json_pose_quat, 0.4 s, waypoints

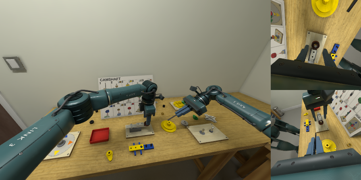R 500 -243 964, -12 81 -58, 99 14 -1, 4. L 514 -73 913, 0 0 -100, -99 -15 0, 48. Base. Camera 121 -1 1311, 89 -1 -46, -1 -100 0
{"right": {"position": [0.500, -0.243, 0.964], "rotation": [0.349, -0.584, -0.669, -0.299], "gripper": 0.004}, "left": {"position": [0.514, -0.073, 0.913], "rotation": [0.001, 0.757, -0.653, 0.000], "gripper": 0.048}, "base": [0.000, 0.000, 0.000]}

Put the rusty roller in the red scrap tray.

{"right": {"position": [0.500, -0.242, 0.964], "gripper": 0.000}, "left": {"position": [0.517, -0.076, 0.882], "rotation": [0.001, 0.754, -0.657, 0.000]}}
